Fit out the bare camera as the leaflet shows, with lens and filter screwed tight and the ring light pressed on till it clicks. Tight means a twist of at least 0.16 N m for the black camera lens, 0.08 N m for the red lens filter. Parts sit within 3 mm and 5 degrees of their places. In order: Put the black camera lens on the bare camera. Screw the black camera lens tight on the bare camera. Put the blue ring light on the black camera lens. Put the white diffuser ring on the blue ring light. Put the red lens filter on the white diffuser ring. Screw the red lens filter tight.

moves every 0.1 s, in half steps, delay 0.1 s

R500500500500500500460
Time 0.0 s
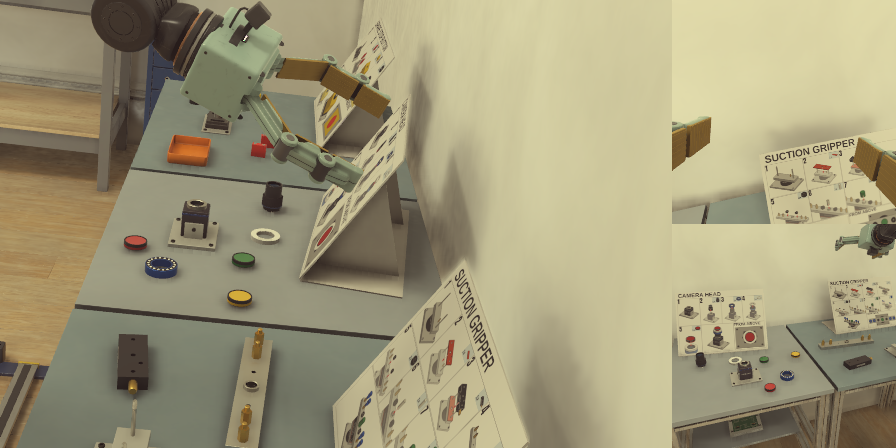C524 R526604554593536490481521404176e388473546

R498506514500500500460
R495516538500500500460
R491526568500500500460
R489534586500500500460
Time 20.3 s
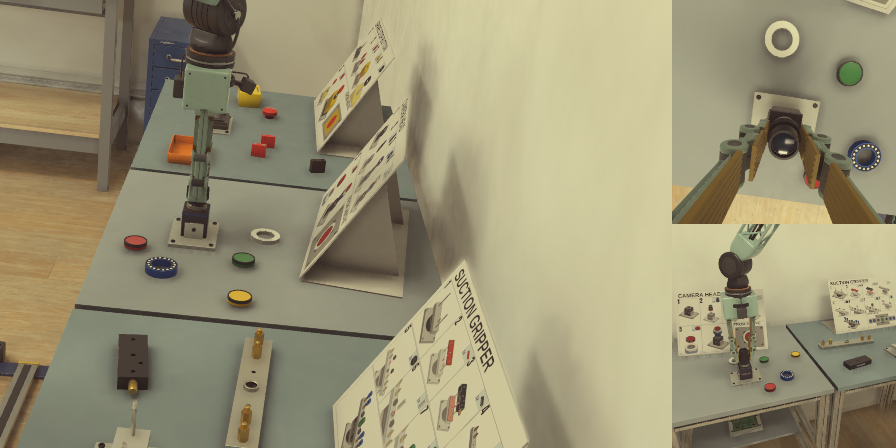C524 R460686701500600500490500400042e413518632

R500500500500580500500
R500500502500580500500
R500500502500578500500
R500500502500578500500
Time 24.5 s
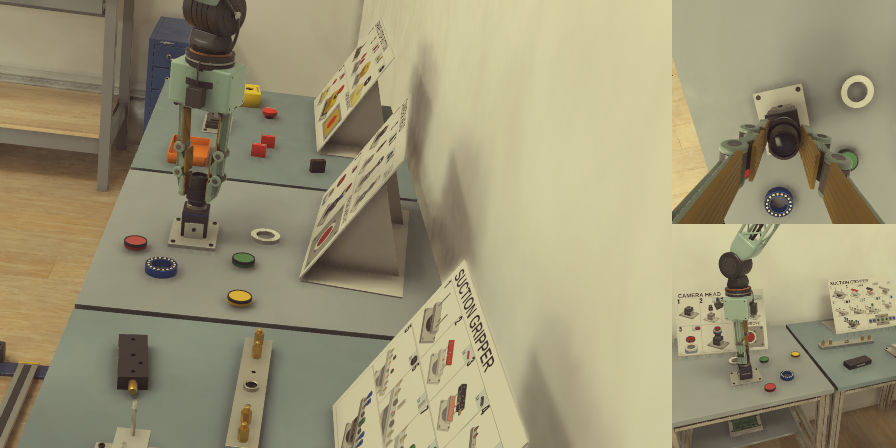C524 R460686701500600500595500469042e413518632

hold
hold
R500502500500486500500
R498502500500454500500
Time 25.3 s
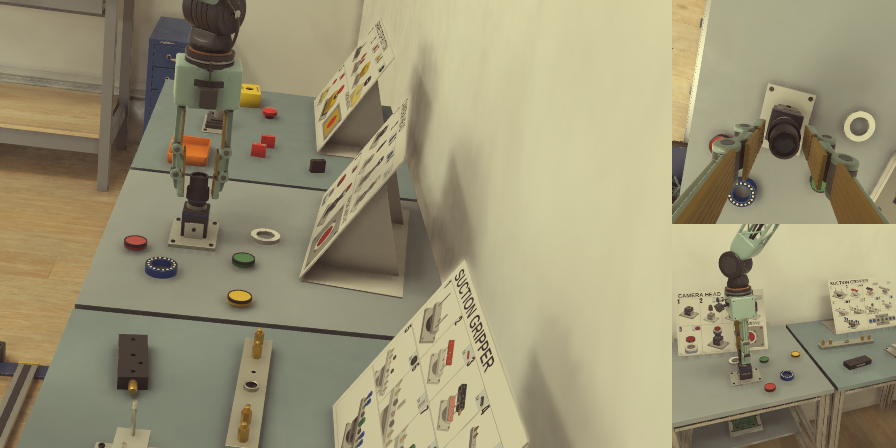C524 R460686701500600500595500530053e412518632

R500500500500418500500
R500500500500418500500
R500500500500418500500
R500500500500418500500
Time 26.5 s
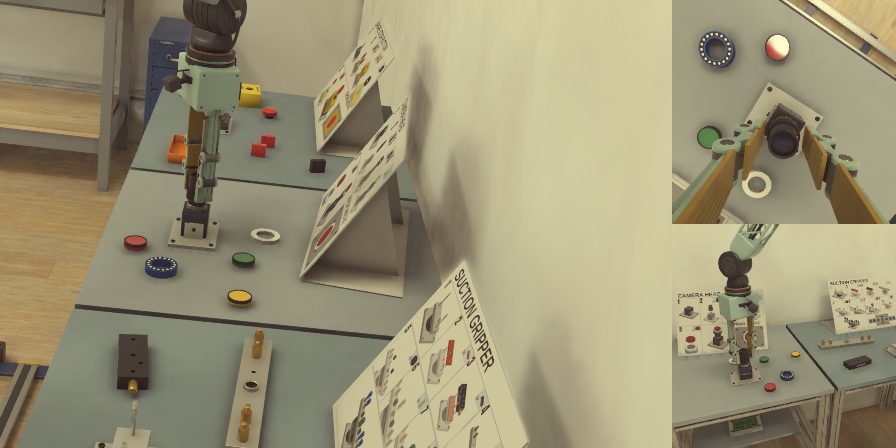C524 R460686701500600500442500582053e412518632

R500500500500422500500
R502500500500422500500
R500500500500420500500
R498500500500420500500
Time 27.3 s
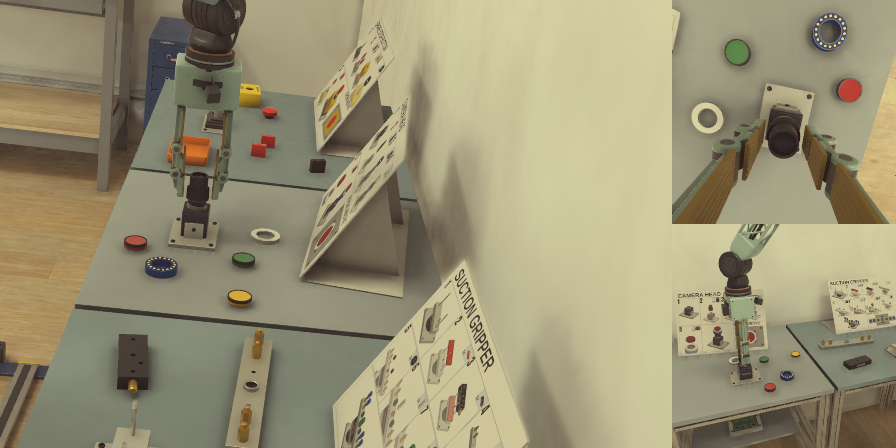C524 R460686701500600500405500468053e412518632

R500500500500420500500
R500500500500422500500
R500500500500422500500
R500500500500420500500
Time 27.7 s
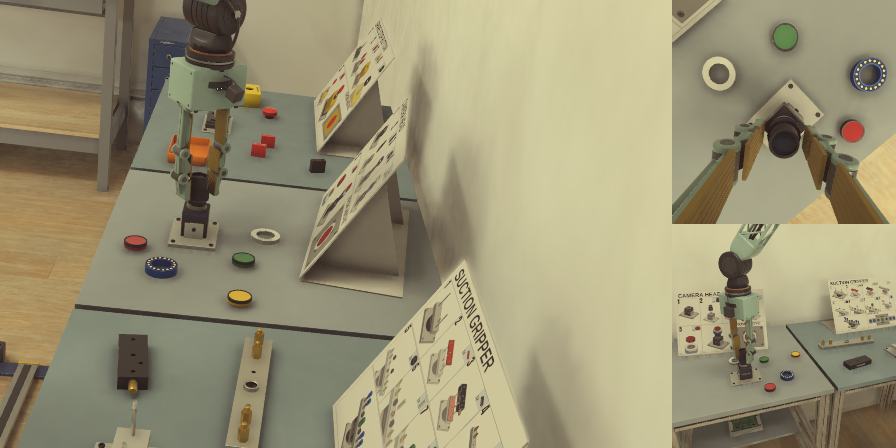C524 R460686701500600500434500425053e412518632

R500500500500420500500
R500500500500422500500
R500500500500422500500
R500500500500420500500
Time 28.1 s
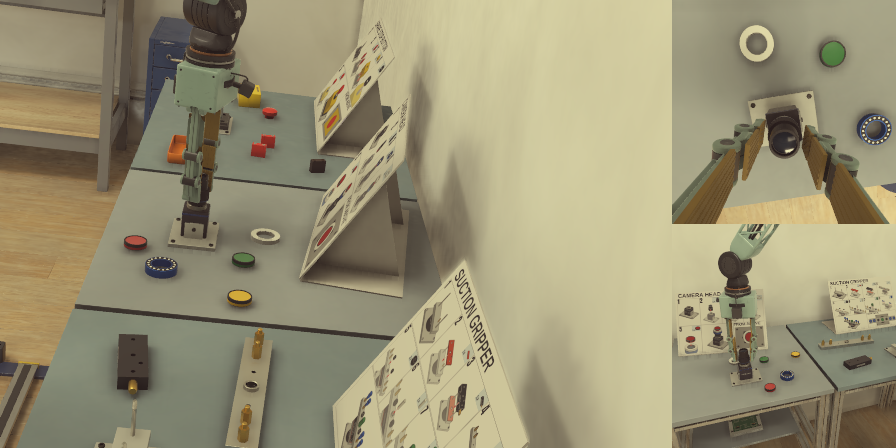C524 R460686701500600500488500401053e413518632

R500500500500420500500
R500500500500422500500
R500500500500422500500
R500500500500428500500
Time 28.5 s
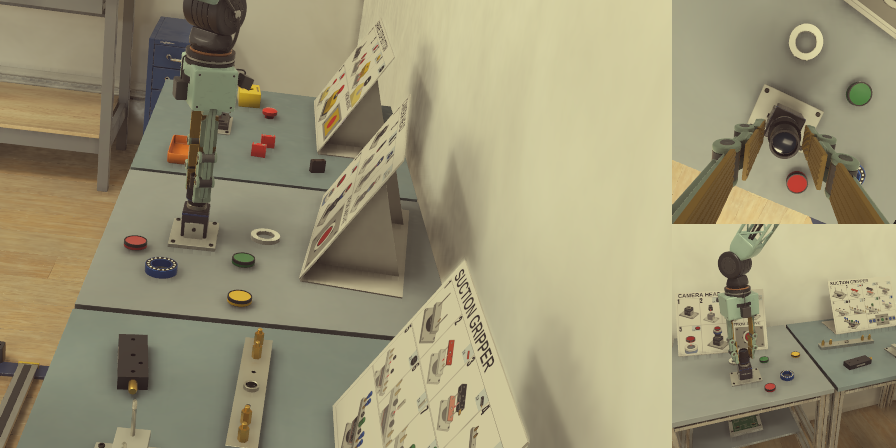C524 R460686701500600500547500412053e412518632

R500500500500458500500
hold
hold
hold
R500500500500500500500
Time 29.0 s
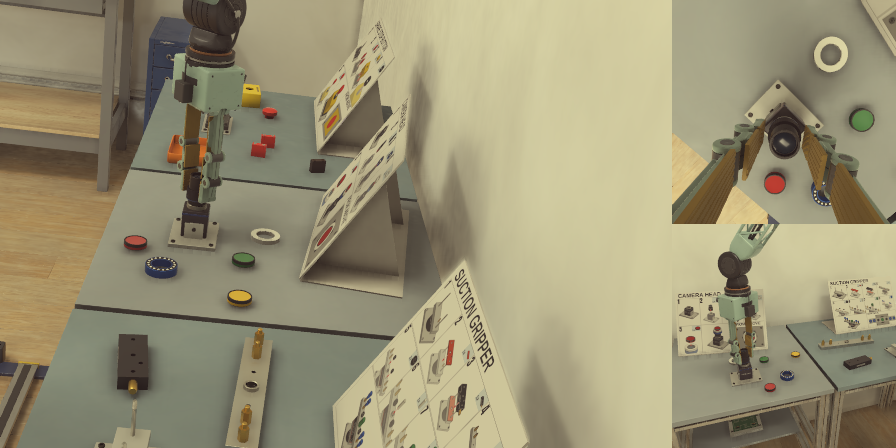C524 R460686701500600500562500422053e412518632

R500500500500500500460
R500500500500500500460
R500500500500500500460
R500500500500500500460
R500500500502500500490
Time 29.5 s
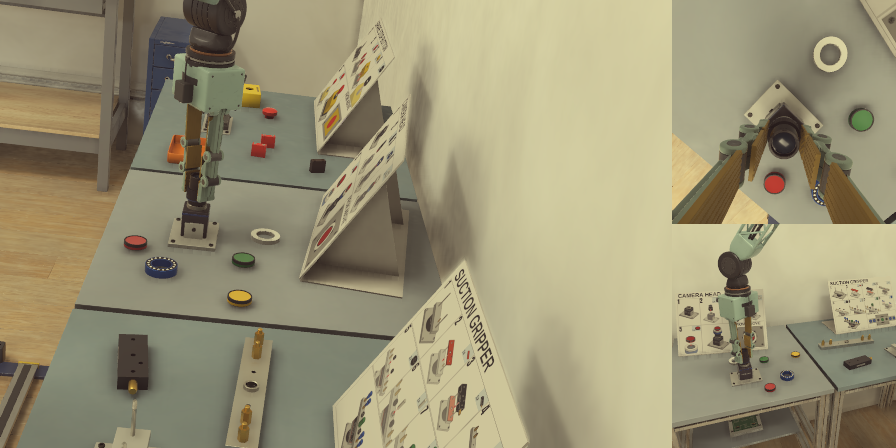C524 R460686701500600500563500422042e412518632

R500500500502500500490
R500500502500508500490
R500500502500536500500
R500500502500566500500
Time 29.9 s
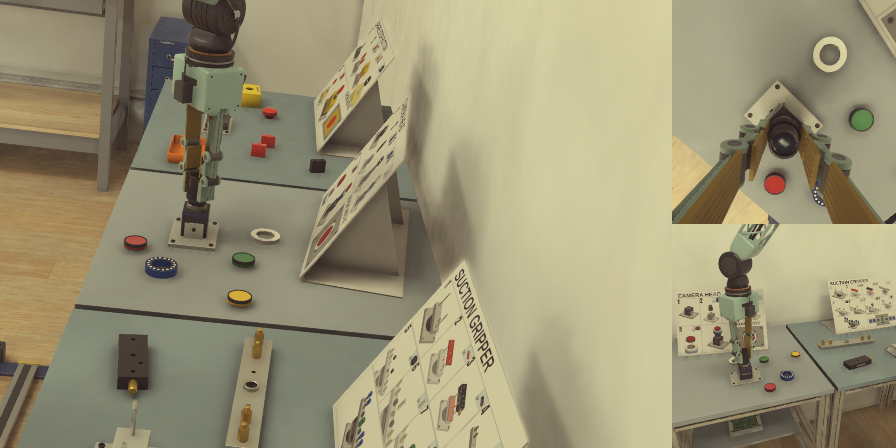C524 R460686701500600500558500419042e412518632

R500500500500578500500
R500500500500580500500
R500500502500580500500
R500500502500580500500
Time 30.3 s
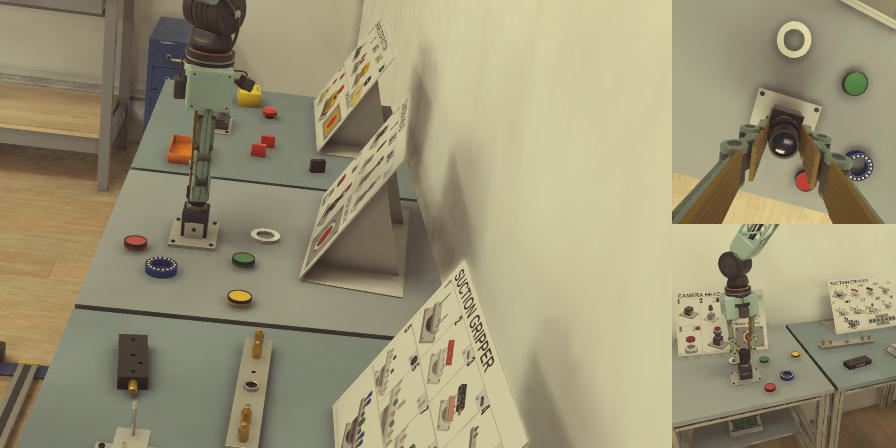C524 R460686701500600500504500400042e412518632

R500500502500580500500
R500500500500580500500
R500500500500580500500
R500500500500578500500
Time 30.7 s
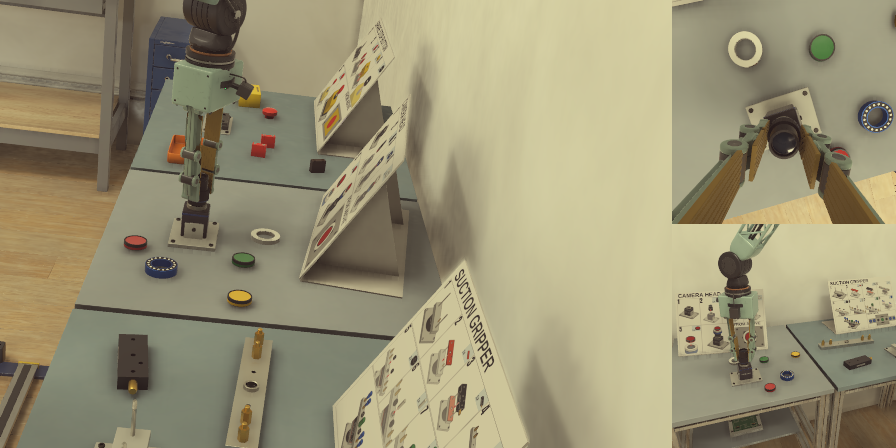C524 R460686701500600500440500420042e412518632

R500500502500578500500
R500500502500580500500
R500500500500580500500
R500500500500580500500
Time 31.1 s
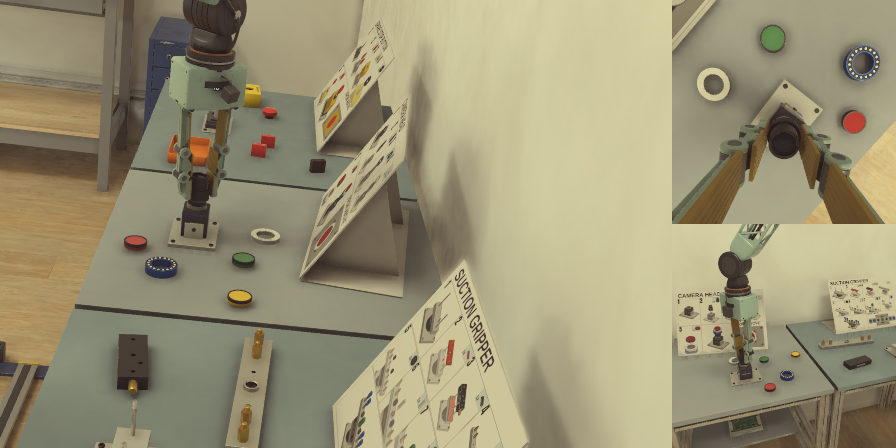C524 R460686701500600500405500468042e413518632

R500500500500580500500
R500500502500578500500
R500500502500578500500
R500498500500580500500
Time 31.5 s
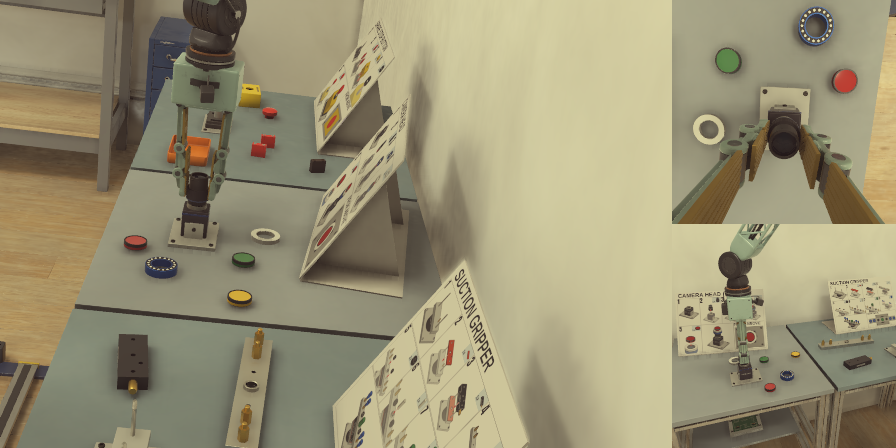C524 R460686701500600500402500520042e413518632

R500498500500580500500
R500498500500580500500
R500498502500578500500
R500498502500580500500
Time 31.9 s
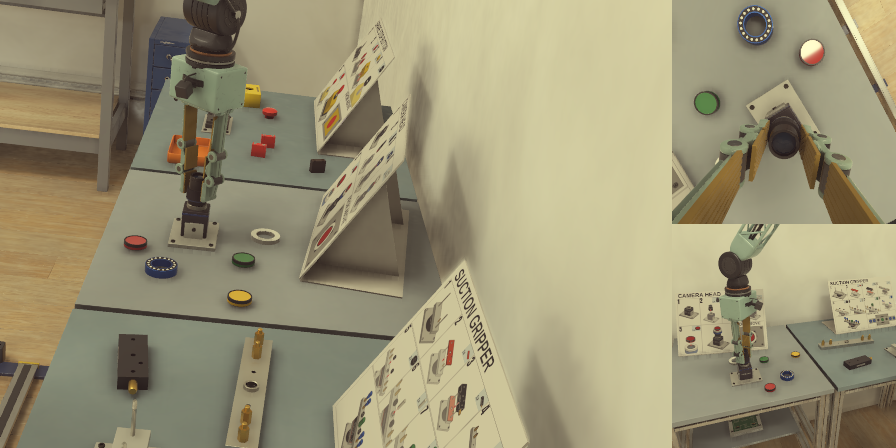C524 R460686701500600500436500577042e413518632

R500498500500582500500
R500498500500582500500
R500498500500582500500
R500498502500582500500
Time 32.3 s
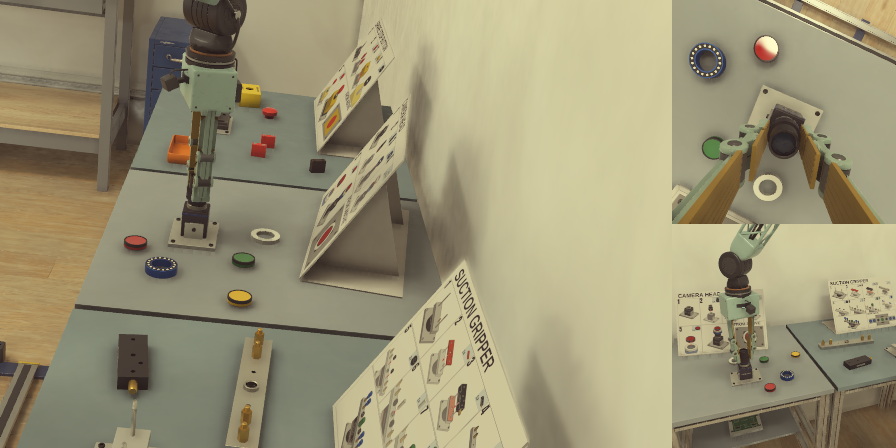C524 R460686701500600500486500599042e413518632

R500498502500582500500
R500498502500582500500
R500498502500582500500
R500498502500582500500
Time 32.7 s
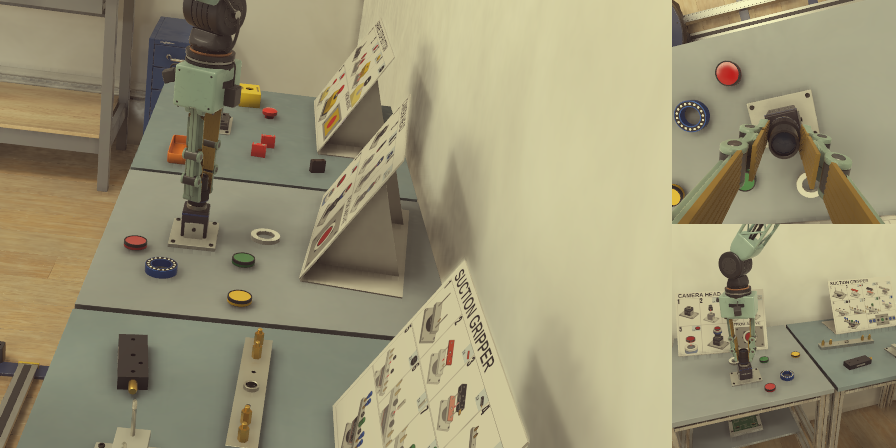C524 R460686701500600500546500589042e413518632

R500498502500582500500
R500498502500582500500
R500498502500582500500
R500498502500582500500
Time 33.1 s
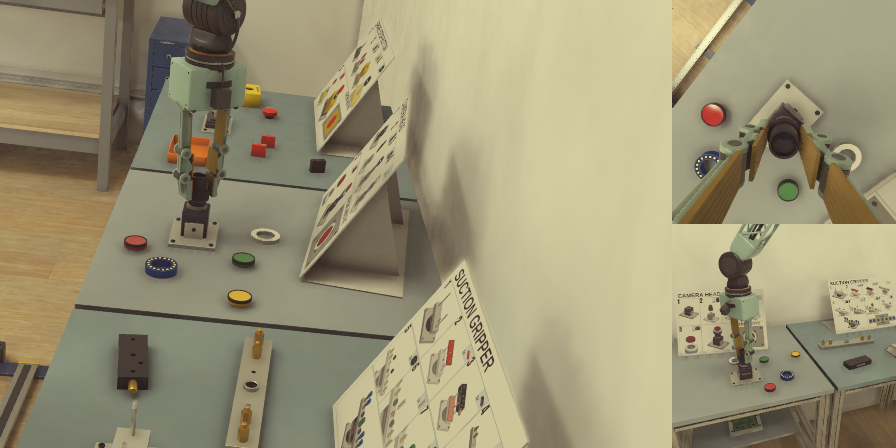C524 R460686701500600500593500538042e412518632

R500498502500584500500
R500498502500584500500
R500498502500578500500
R500498502500550500500
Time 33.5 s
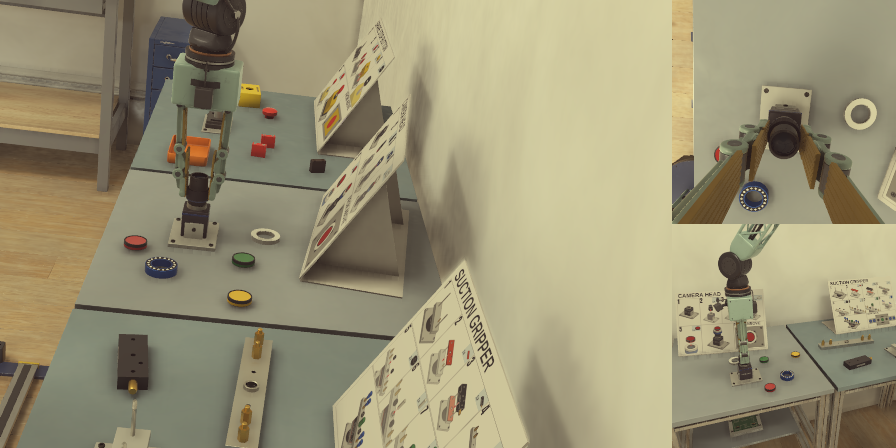C524 R460686701500600500599500484042e412518632

hold
R500498502502502500500
hold
hold
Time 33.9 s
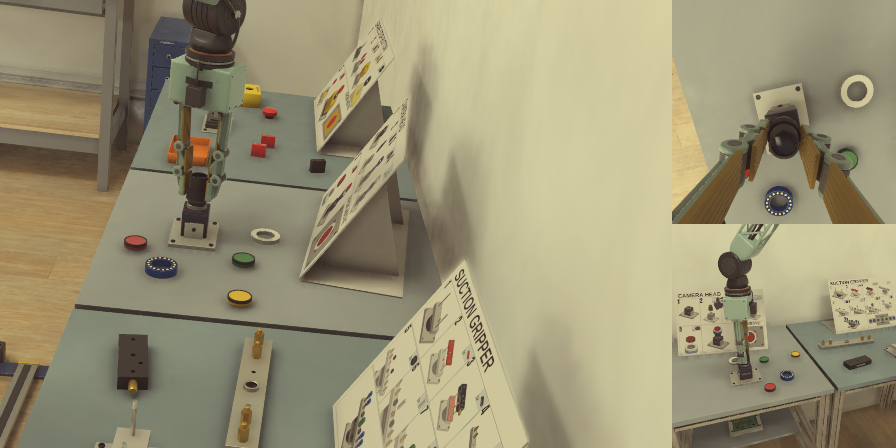C524 R460686701500600500595500469042e412518632

R500498502500500500511
hold
hold
hold
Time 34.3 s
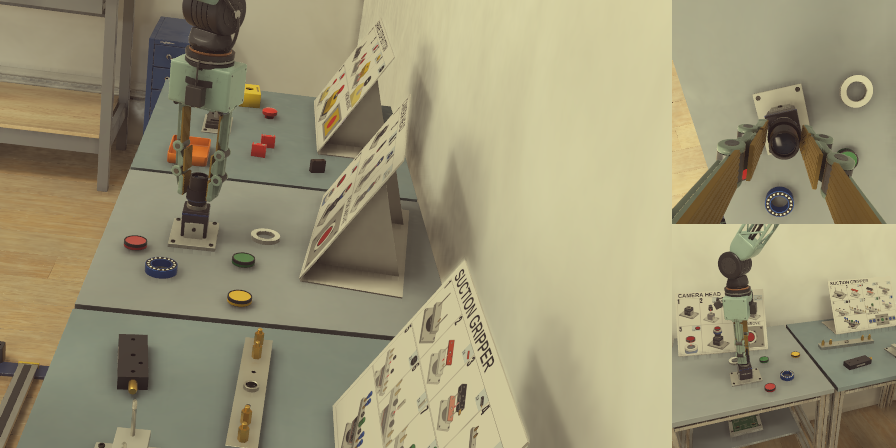C524 R460686701500600500595500469053e412518632

R500500498500494500500
R500500498500468500500
R500500500500438500500
R500502500500424500500
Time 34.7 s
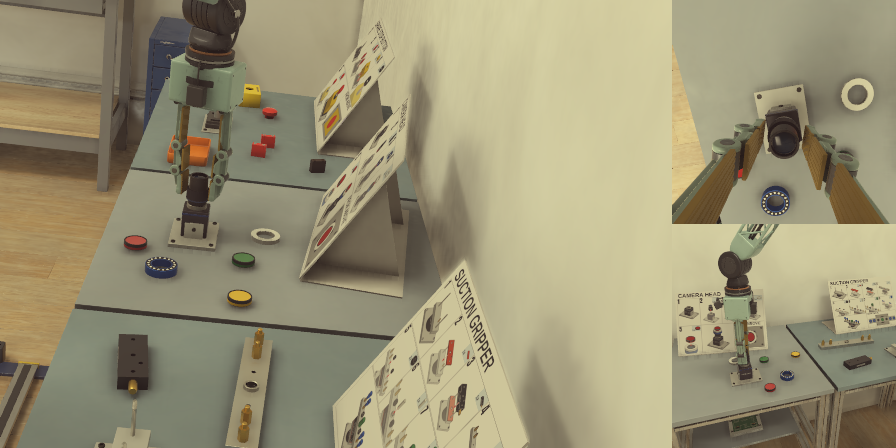C524 R460686701500600500600500492053e412518632

R500500500500420500500
R500500500500420500500
R500500500500420500500
R500500500500422500500
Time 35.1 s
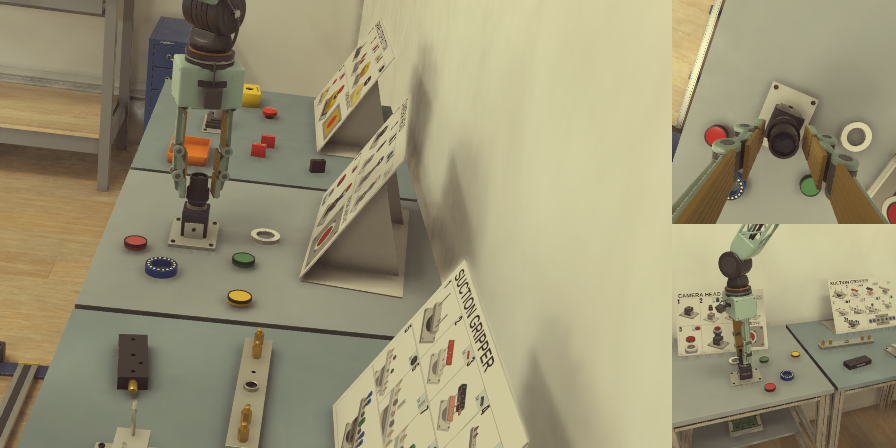C524 R460686701500600500590500544053e412518632

R500500500500422500500
R500500500500420500500
R500500500500420500500
R500500500500422500500
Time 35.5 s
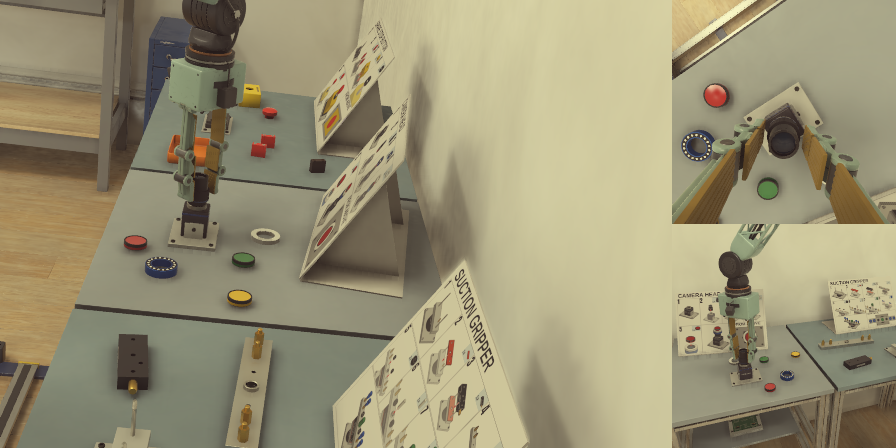C524 R460686701500600500549500587053e412518632

R500500500500422500500
R500500500498420500500
R500500500498420500500
R500500500500420500500
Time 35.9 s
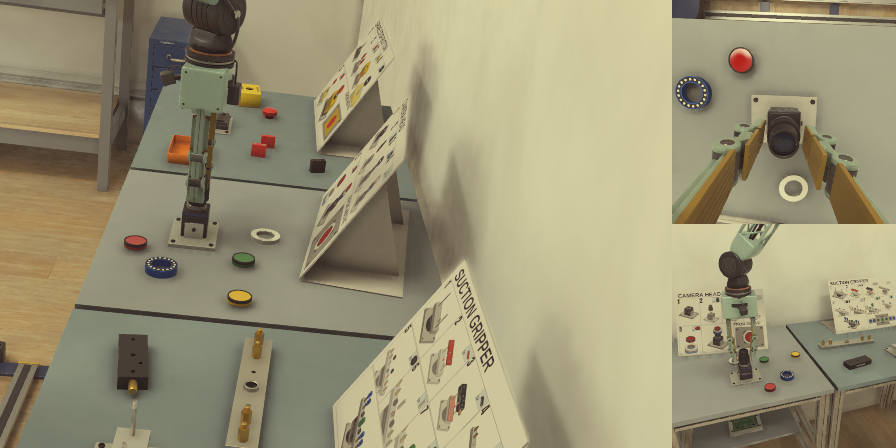C524 R460686701500600500491500600053e412518632

R500500500500422500500
R500500500500422500500
R500500500500420500500
R500500500500420500500
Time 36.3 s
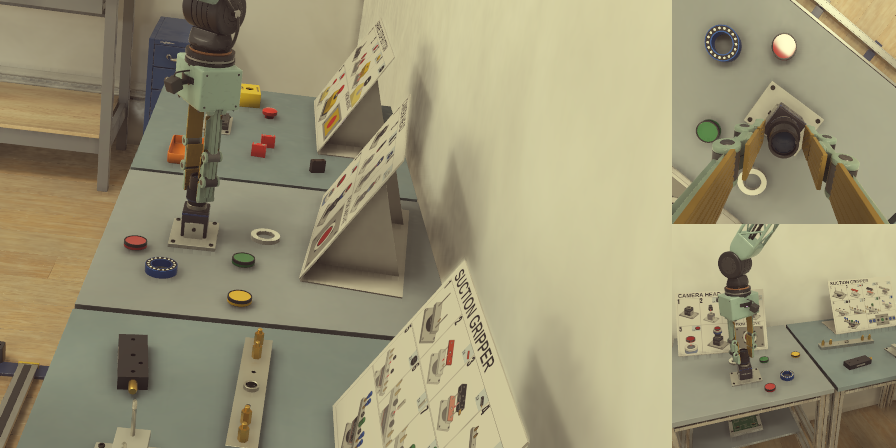C524 R460686701500600500436500577053e412518632

R500500500500420500500
R500500500500422500500
R500500500500422500500
R500500500500420500500
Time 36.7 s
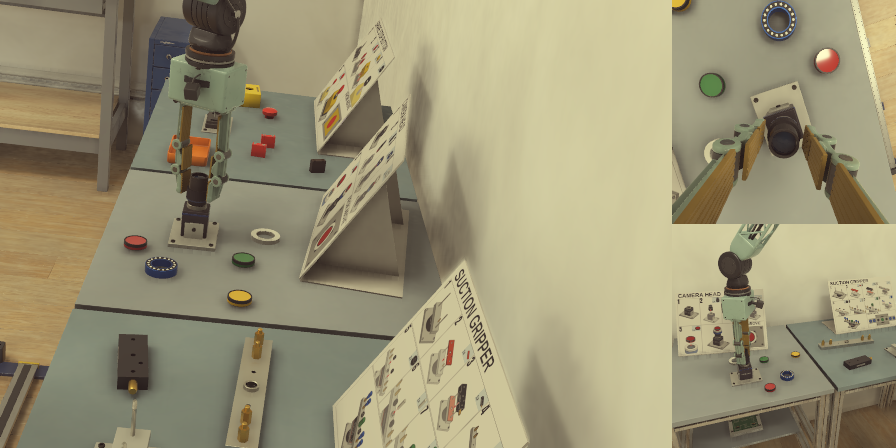C524 R460686701500600500404500527053e412518632

R500500500500420500500
R500500500500422500500
R500500500500422500500
R500500500500420500500
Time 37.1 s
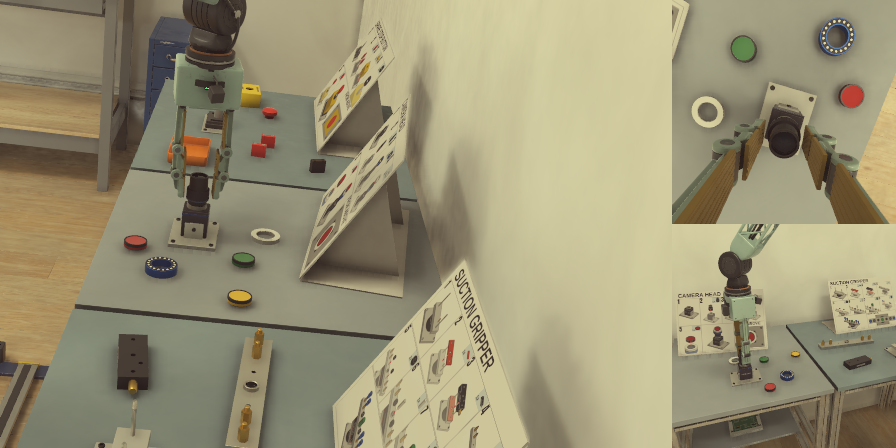C524 R460686701500600500408500461053e412518632

R500500500500420500500
R500500500500422500500
R500500500500422500500
R500500500500420500500
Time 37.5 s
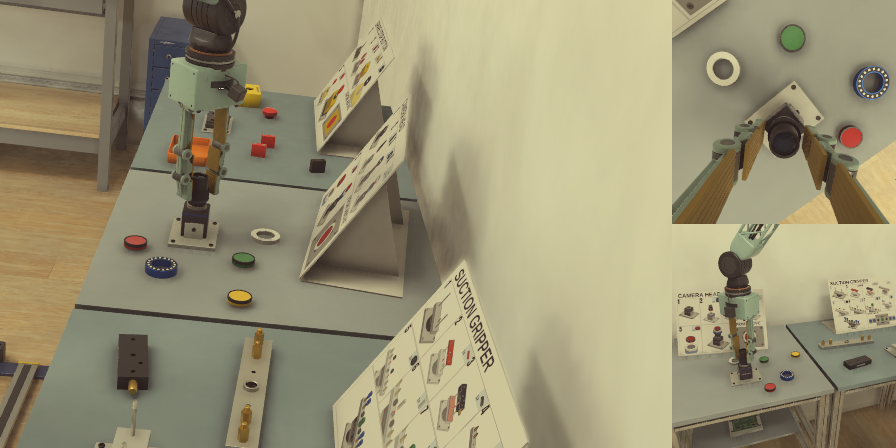C524 R460686701500600500440500420053e412518632

R500500500500420500500
R500500500500422500500
R500500500500422500500
R500500500500420500500
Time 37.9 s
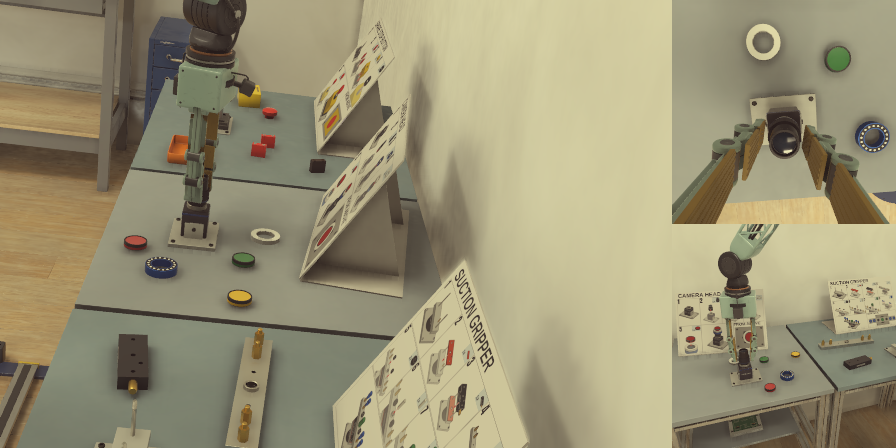C524 R460686701500600500496500400053e412518632

R500500500500420500500
R500500500500422500500
R500500500500428500500
R500500500500458500500
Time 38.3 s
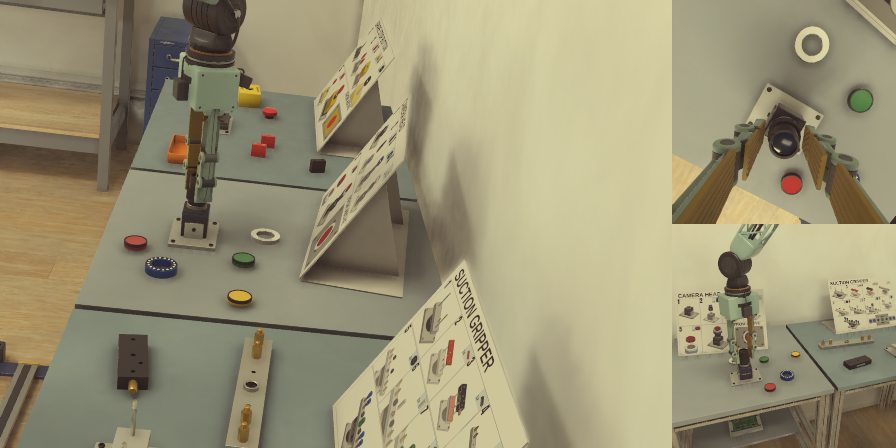C524 R460686701500600500553500415053e412518632

R500500500500486500500
hold
hold
hold
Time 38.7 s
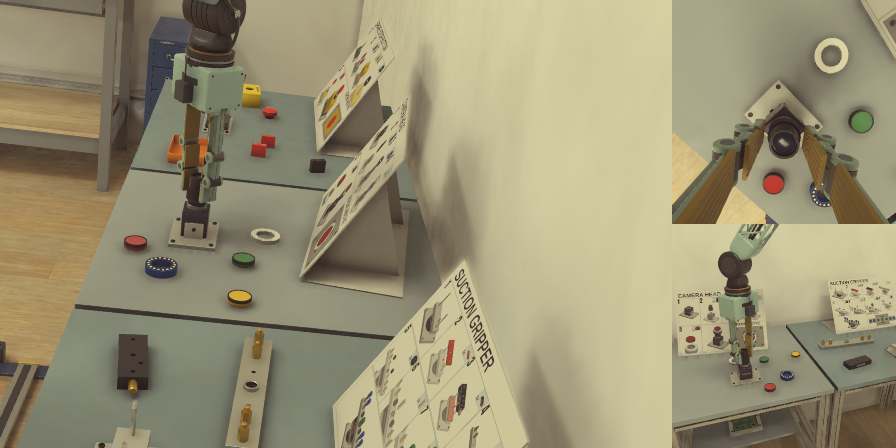C524 R460686701500600500563500423053e412518632

hold
R500502500
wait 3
R500500500500500500460
R500500500500500500460
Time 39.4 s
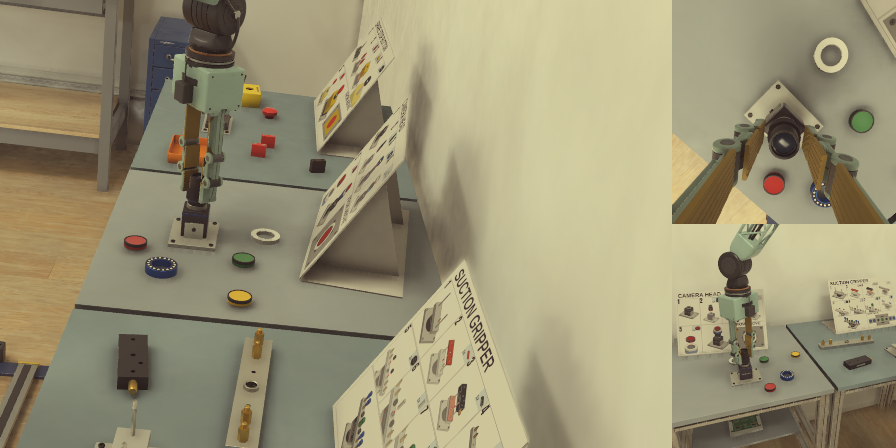C524 R460686701500600500563500423053e412518632

R500500500500500500460
R500500500500500500460
R498500500500500500490
R498500500500500500490
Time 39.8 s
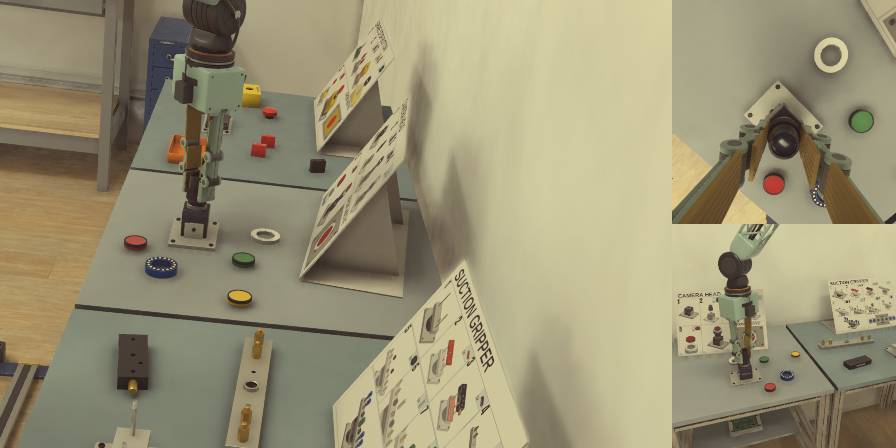C524 R460686701500600500563500423042e412518632

R500500500500508500490
R500500500500538500500
R500500500500566500500
R498500500500578500500
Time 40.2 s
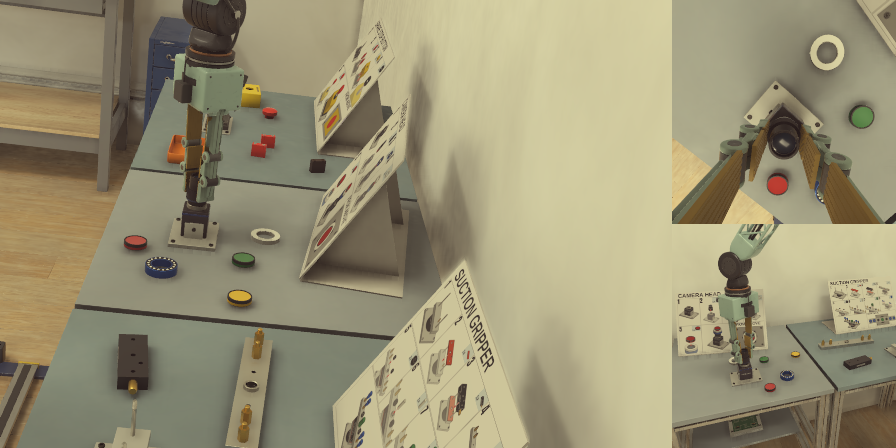C524 R460686701500600500548500412042e412518632

R498500500500580500500
R498500500500580500500
R498500500500578500500
R498500500500578500500
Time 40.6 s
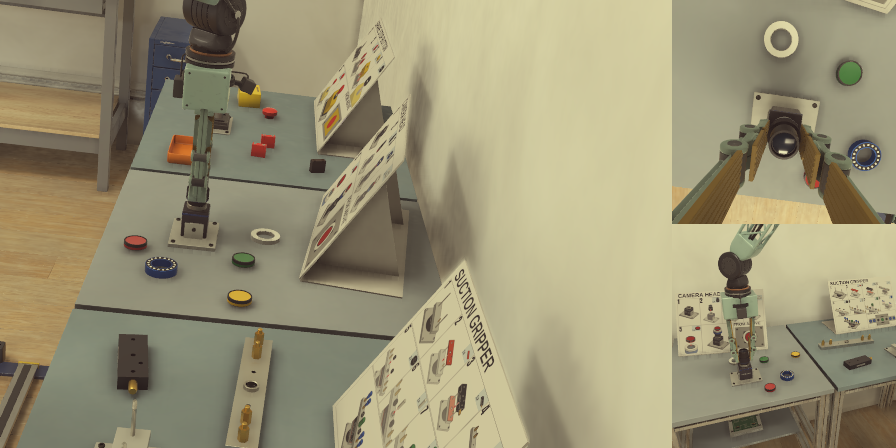C524 R460686701500600500489500401042e412518632

R498500500500580500500
R498500502500580500500
R498500502500578500500
R498500502500580500500
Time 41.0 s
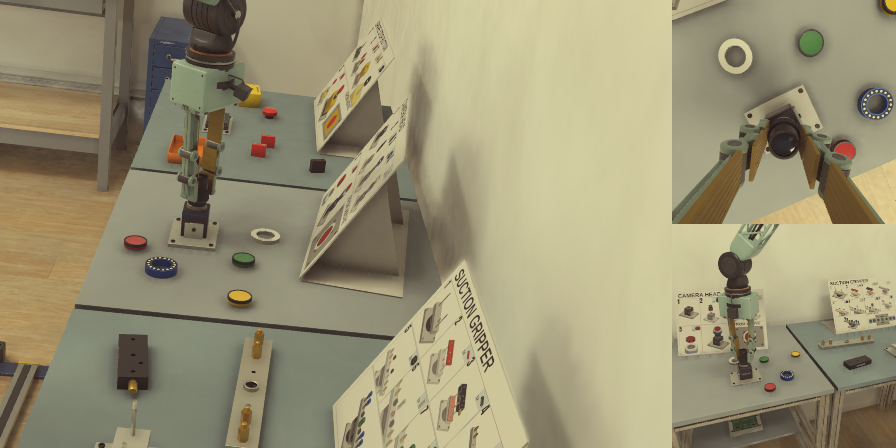C524 R460686701500600500429500429042e412518632

R500500502502580500500
R500500502502578500500
R500500502500578500500
R498500502500580500500
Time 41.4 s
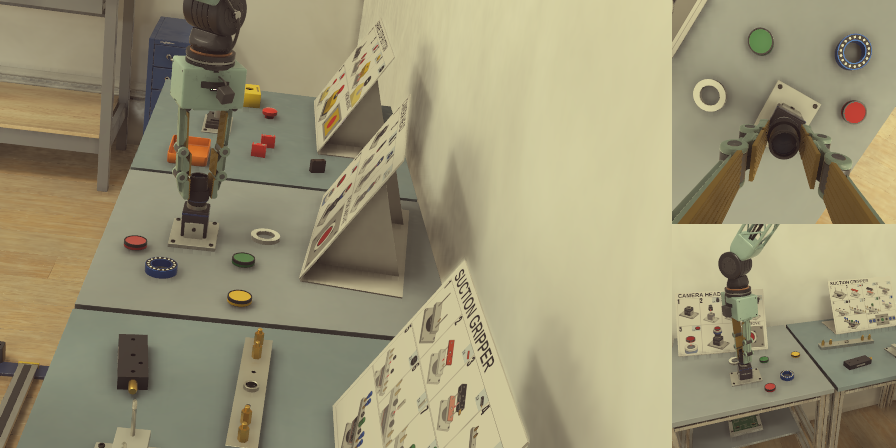C524 R460686701500600500402500482042e413518632

R500500502500580500500
R500500502502580500500
R500500502502578498500
R500500502500578500500
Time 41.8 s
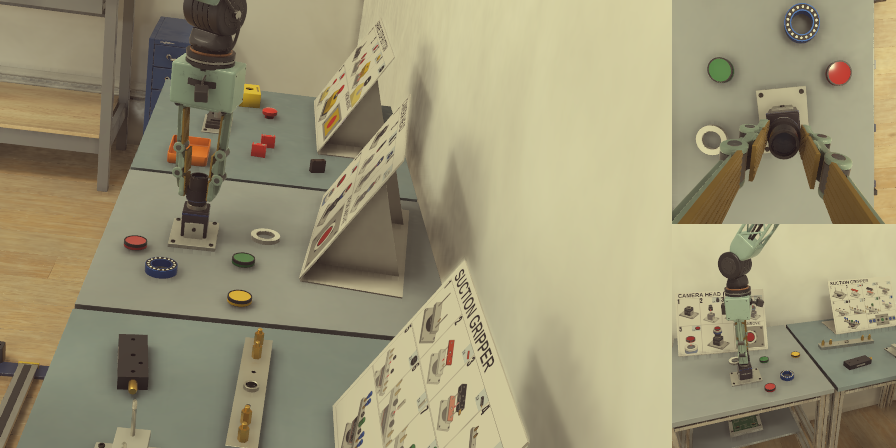C524 R460686701500600500406500534042e413518632

R500500502500580500500
R500500502500580500500
R500500502500580500500
R500500502500580500500
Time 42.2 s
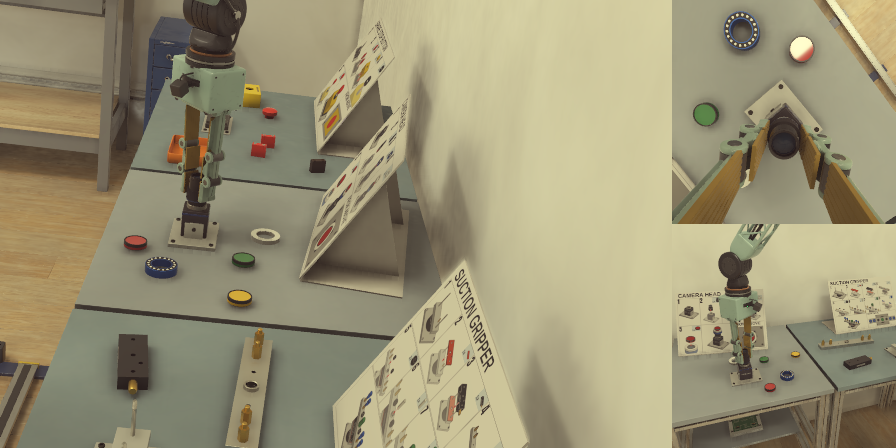C524 R460686701500600500448500586042e413518632

R500500502500582498500
R500500502500582500500
R500500502500582500500
R500500500500582500500
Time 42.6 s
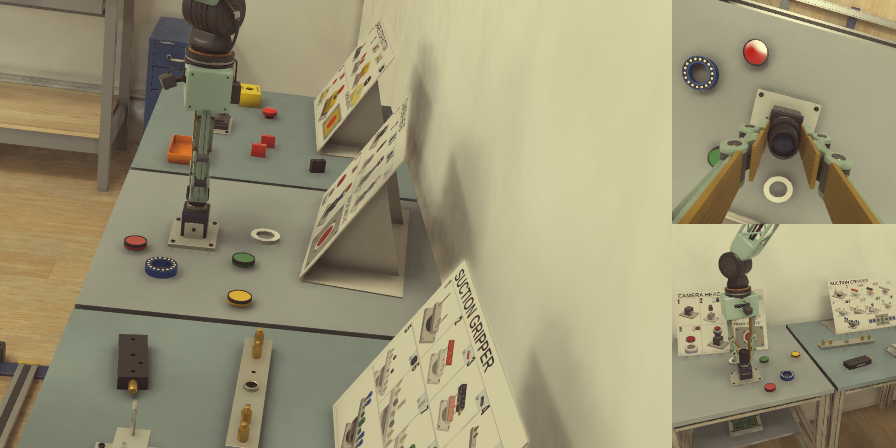C524 R460686701500600500500500600042e413518632

R500500500500582500500
R500500500500584500500
R500500500500584500500
R500500500500582500500
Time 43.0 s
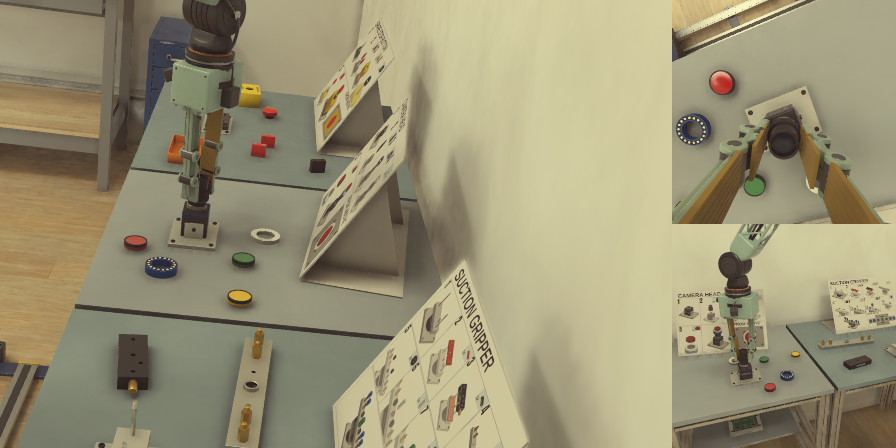C524 R460686701500600500565500576042e412518632

R500500500500582500500
R500500500500582500500
R500498500500582500500
R500498500500582500500
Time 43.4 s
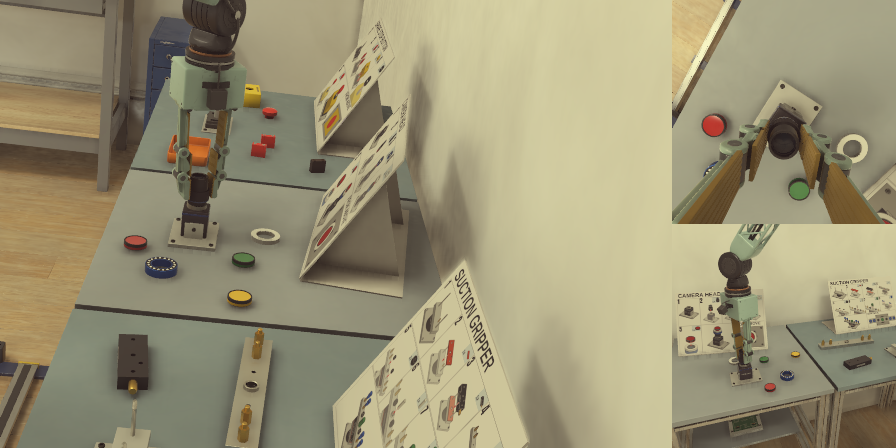C524 R460686701500600500595500531042e413518632

R500498500500582500500
R500498500500578500500
R500498500500552500500
hold
